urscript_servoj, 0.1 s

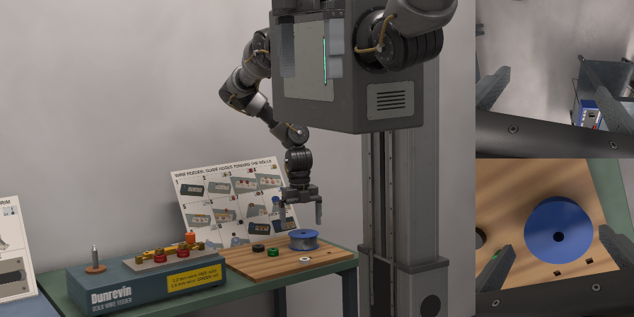R joints -13 73 -122 97 47 -22 -1, -136 -529 852, 0 0 -100, -99 14 0, 109. L joints -13 136 17 108 -72 42 127, 410 482 1386, 0 0 -100, 0 100 0, 110. Torso joints 935. Base. Camera 849 1226 1417, -40 -90 -17, -91 41 -5
servoj([-0.2291, 1.2719, -2.1210, 1.6941, 0.8177, -0.3752, -0.0222]) # right
rq_move(2) # right
servoj([-0.2239, 2.3747, 0.2907, 1.8786, -1.2577, 0.7261, 2.2140]) # left
rq_move(0) # left
set_torso([0.935])
set_base([0.000, 0.000, 0.0000])

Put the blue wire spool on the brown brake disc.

servoj([-0.2535, 1.2557, -2.0985, 1.6796, 0.8187, -0.3796, -0.0234]) # right
servoj([-0.2256, 2.3760, 0.2914, 1.8773, -1.2572, 0.7265, 2.2140]) # left
set_base([0.000, 0.000, -0.0004])
